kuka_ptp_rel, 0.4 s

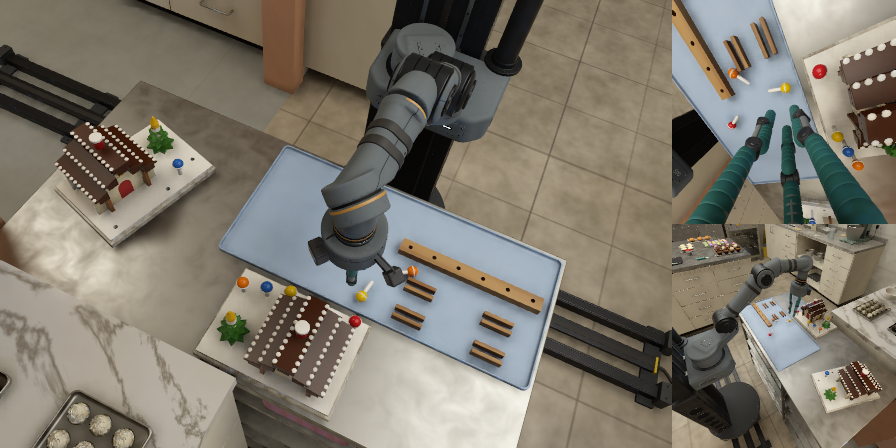R joints -31 32 44 53 -37 114 31, 603 78 109, -18 2 -98, 92 35 -16, 27. Torso joints 654. Base. Camera 1061 177 1008, -50 -16 -85, -43 90 8

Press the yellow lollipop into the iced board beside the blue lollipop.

PTP_REL {A1 -2.81, A2 0.91, A3 2.84, A4 -3.61, A5 -0.18, A6 1.17, A7 17.02}
